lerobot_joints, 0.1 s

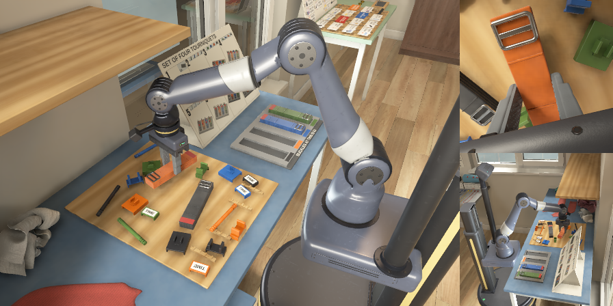R joints -17 39 69 0 72 128, 556 150 66, 0 1 -100, 93 -36 0, 37. Torso joints 325. Base. Camera 138 769 698, 28 -73 -63, -93 -37 0
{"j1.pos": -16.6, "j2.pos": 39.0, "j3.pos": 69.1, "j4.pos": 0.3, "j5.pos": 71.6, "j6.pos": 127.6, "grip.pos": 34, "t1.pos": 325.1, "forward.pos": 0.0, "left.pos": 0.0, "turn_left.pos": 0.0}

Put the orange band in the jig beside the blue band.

{"j1.pos": -13.4, "j2.pos": 33.3, "j3.pos": 75.0, "j4.pos": 0.3, "j5.pos": 71.5, "j6.pos": 115.4, "grip.pos": 0, "t1.pos": 325.0, "forward.pos": 0.2, "left.pos": 0.2, "turn_left.pos": 0.0}
